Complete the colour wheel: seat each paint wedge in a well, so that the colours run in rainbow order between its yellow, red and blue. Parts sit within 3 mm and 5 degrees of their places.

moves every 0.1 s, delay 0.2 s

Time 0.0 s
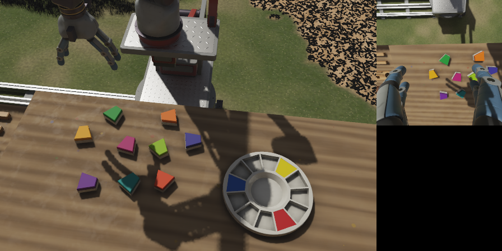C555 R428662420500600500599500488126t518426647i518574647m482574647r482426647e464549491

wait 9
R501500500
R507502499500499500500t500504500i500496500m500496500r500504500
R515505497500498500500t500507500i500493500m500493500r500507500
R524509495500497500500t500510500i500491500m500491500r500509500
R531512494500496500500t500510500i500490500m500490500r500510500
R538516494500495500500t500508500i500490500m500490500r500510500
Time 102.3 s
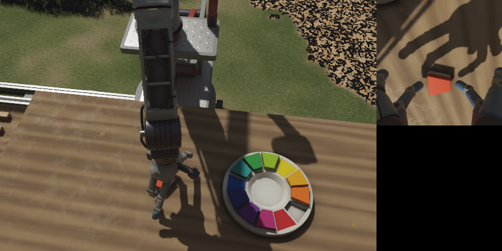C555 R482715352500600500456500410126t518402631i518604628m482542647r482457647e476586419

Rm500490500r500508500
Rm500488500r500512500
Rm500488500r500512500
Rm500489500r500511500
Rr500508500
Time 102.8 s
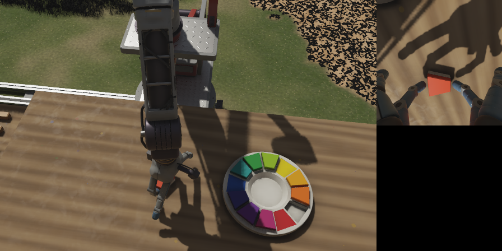C555 R482716352500600500456500410126t518402631i518604628m482534647r482465647e476586419

Rm500491499r500510499
Rm500488498r500512499
Rm500487497r500513498
Rm500486497r500514497
Rm500485496r500515496
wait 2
R500492500
R501484500500501500500
R507475498500505500500
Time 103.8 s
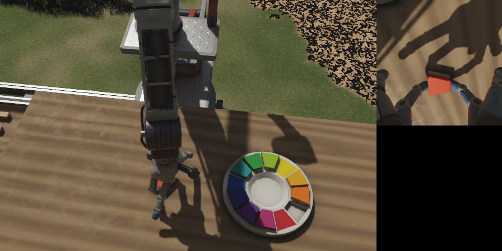C555 R482715352500600500456500410126t518402631i518604628m482529647r482471647e476586419

R515473495500510500500
R523475494500514500500
R527482493500518500500
R529488492500519500500
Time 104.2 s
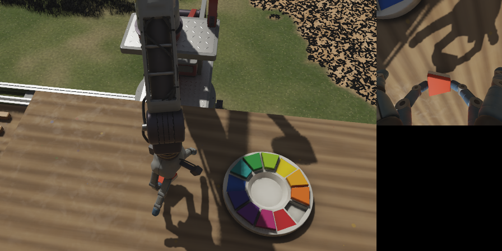C555 R485707352500600500450500413126t518402631i518604628m482529647r482471647e477583423

R529492491500519500500
R530495492500519500500
R530495492500519500500
R530497492500519499500
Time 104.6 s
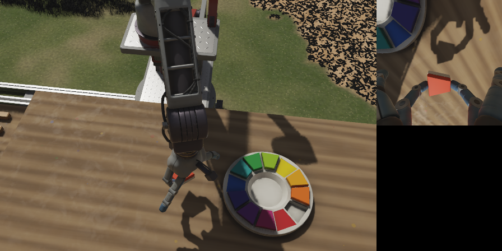C555 R496701348500600500430500429126t518402631i518604628m482529647r482471647e483583423

R529498492500519499500
R530498492500519500500
R530498492500519500500
R529498492499519500500
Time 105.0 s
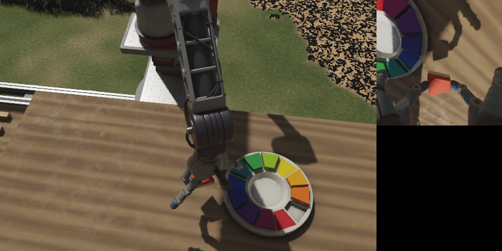C555 R508700345500600500413500451126t518402631i518604628m482529647r482471647e489586422

R529498492499519500500
R530500492500519500500
R530500491500519500500
R529500491500519500500
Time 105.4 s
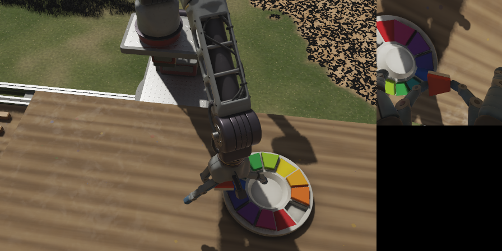C555 R520699342500600500403500476126t518402631i518604628m482529647r482471647e495590420

R530500491500518499500
R530501492500518499500
R530501492500519500500
R530502492500519500500
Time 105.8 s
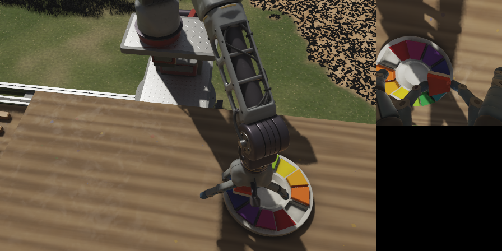C555 R533699338500600500400500503126t518402631i518604628m482529647r482471647e501596418

R529503492500519500500
R529503492499519500500
R529504492499519500500
R530505493500519500500
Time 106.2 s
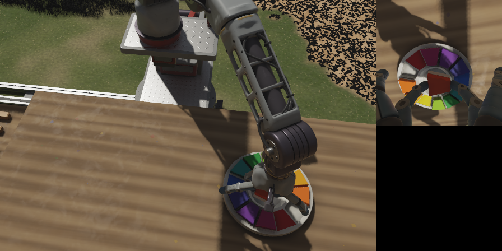C555 R545699335500600500405500530126t518402631i518604628m482529647r482471647e508604415

R529506493500519500500
R526508493500517499500
R521510494500514499500
R514514495500509500500
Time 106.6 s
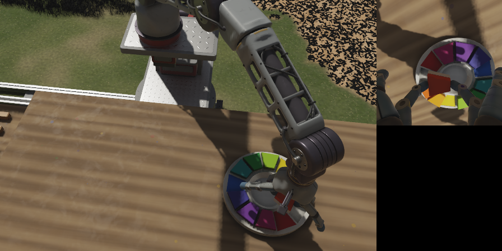C555 R557701332499600500416500555126t518402631i518604628m482529647r482471647e515615413

R508515497500505500500
R503510499
hold
hold
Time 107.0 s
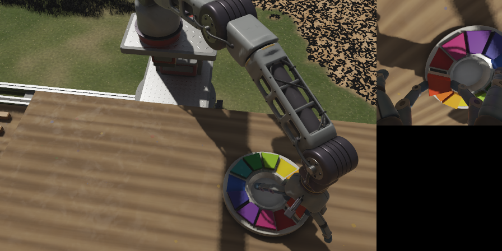C555 R564707330500600500425500566126t518402631i518604628m482529647r482471647e518626411

hold
R501501500
R502502500500499500500
R502504500
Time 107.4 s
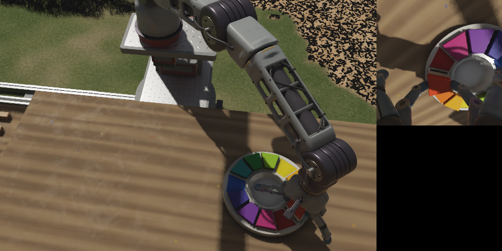C555 R564707330500600500425500567126t518402631i518604628m482529647r482471647e518626411

R501505500
R500506500
R500505500
R500505500
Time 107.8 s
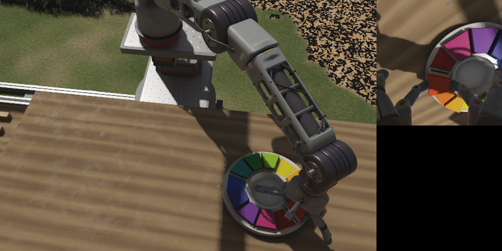C555 R564709330500600500425500566126t518402631i518604628m482529647r482471647e519628410

R500505500
R500505500
R500505500
R500504500
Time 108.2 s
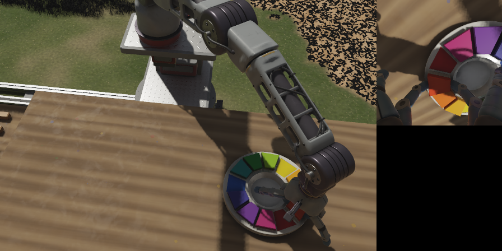C555 R564711330500600500425500566126t518402631i518604628m482529647r482471647e519629410

R500503500
hold
hold
hold
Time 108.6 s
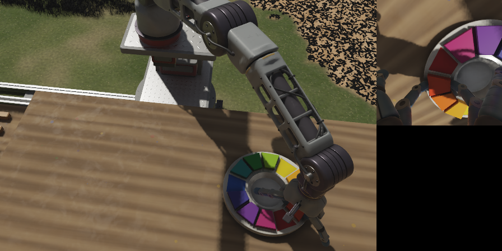C555 R564713330500600500425500566126t518402631i518604628m482529647r482471647e519629410

Rm500513500r500487500
Rm500515501r500485501
Rm500515501r500485501
Rm500510499r500489499
Rm500502499r500498499
Rm500498499r500501499
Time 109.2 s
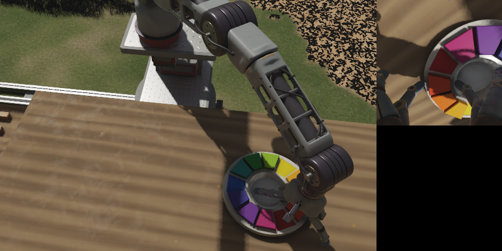C555 R564713330500600500425500566126t518402631i518604628m482542648r482458648e519629410

Rr500503499
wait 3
R500493500
R499484501
R499473503
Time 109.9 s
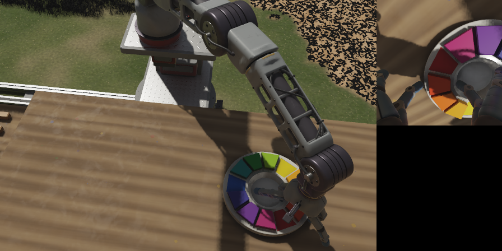C555 R564713330500600500425500566126t518402631i518604628m482543647r482457647e519629410

R498466505
R497460511
R496458517
R494460524
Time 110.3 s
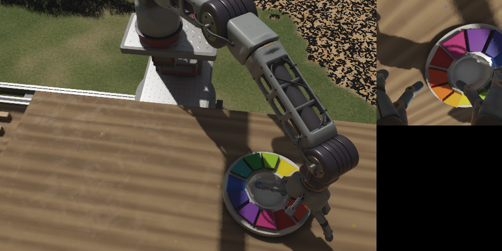C555 R564703331500600500425500566126t518402631i518604628m482543647r482457647e518623412

R493465529
R491468534
R492472536
R492477534
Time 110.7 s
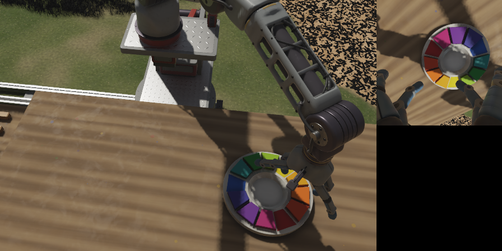C555 R562687340500600500425500566126t518402631i518604628m482543647r482457647e515603420

R493482530
R493487522
R495491516
R498496509
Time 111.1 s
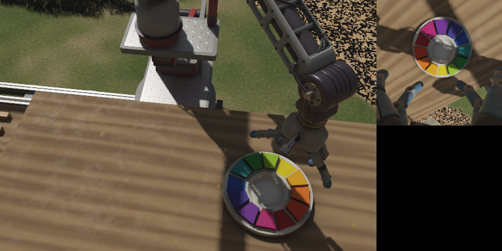C555 R559677354500600500425500566126t518402631i518604628m482543647r482457647e511587431

hold
R500500500
hold
hold
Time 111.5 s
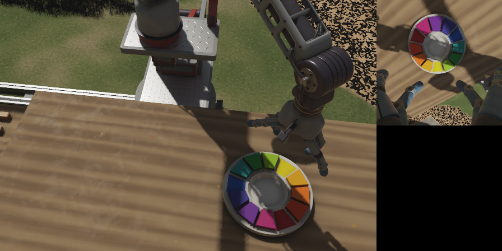C555 R557675358500600500425500566126t518402631i518604628m482543647r482457647e510582434

hold
hold
hold
hold
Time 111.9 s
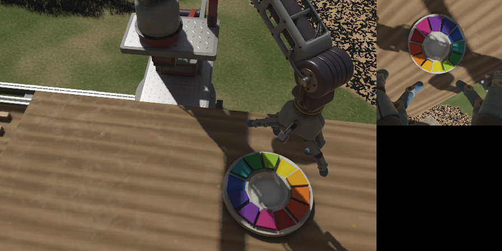C555 R557675358500600500425500566126t518402631i518604628m482543647r482457647e510582434

hold
hold
hold
hold
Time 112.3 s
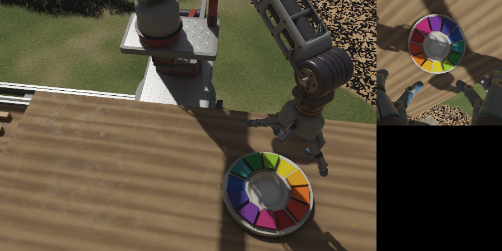C555 R557675358500600500425500566126t518402631i518604628m482543647r482457647e510582434

done
